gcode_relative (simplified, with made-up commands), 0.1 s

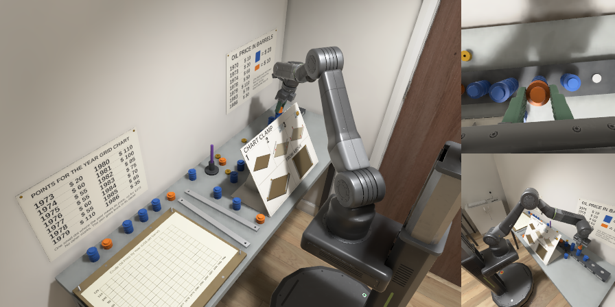R 599 -443 125, 26 0 -97, 0 -100 0, 33. Base. Camera -81 882 1011, 46 -63 -62, -80 -60 1

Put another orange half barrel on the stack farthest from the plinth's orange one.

G91 G1 X0.0 Y-0.3 Z-2.7 A0.0 B0.0 C0.0 S0.5
